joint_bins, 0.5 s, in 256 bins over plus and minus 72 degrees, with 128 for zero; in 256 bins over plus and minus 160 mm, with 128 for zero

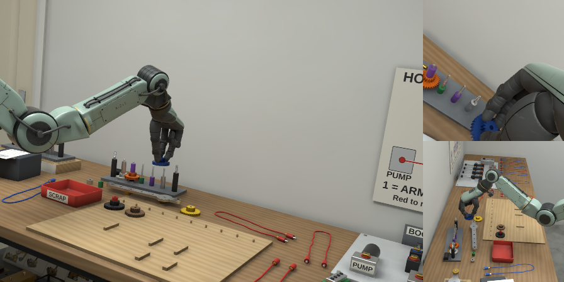R joints 22 44 77 16 -87 -24, 777 -200 136, 0 0 -100, 99 10 0, 13, tips 19 39 148, 31 69 149, 8 72 150, -13 51 67. Torso joints 642. Base. Camera -389 -1023 439, 86 48 -17, 50 -86 12

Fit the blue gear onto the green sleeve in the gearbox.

112 134 113 120 140 139 1 128 128 128 128 128 128 128 128 128 128 128 128 128 128 128 128
